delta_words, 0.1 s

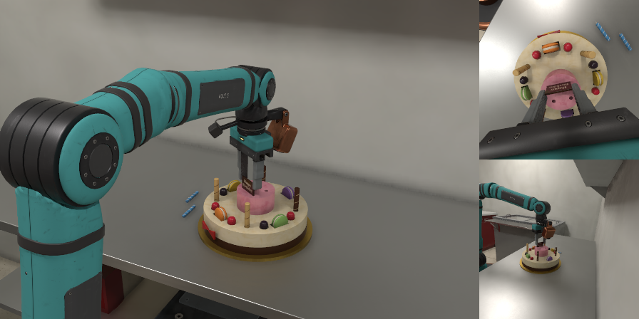R 30 550 1065, 0 100 0, -53 0 85, 49. Camera 1489, 0 43 91, 100 -1 0

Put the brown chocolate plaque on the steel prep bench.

R up 3 tipaway 0 close 7
